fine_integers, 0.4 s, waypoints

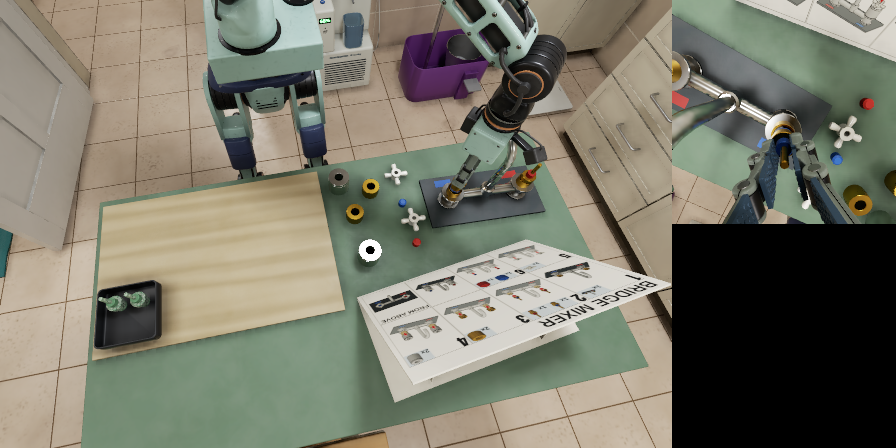R 481 395 1003, 0 0 -100, 67 -75 0, 16. Base. Camera 804 48 1639, -39 8 -92, 20 98 1
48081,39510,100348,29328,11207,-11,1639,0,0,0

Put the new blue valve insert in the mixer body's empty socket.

48045,39510,98376,29337,11208,39,859,0,21,1
